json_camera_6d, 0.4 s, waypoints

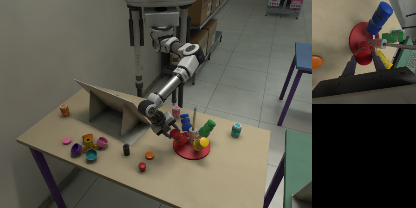R 86 142 1147, 56 54 63, 76 -64 -12, 45. Base. Camera 926, -2 -81 -59
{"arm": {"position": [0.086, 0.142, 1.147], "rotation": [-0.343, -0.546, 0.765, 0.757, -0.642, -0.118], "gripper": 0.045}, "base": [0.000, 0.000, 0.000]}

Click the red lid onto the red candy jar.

{"arm": {"position": [0.086, 0.142, 1.147], "rotation": [-0.344, -0.550, 0.761, 0.764, -0.636, -0.114], "gripper": 0.060}, "base": [0.000, 0.000, 0.000]}
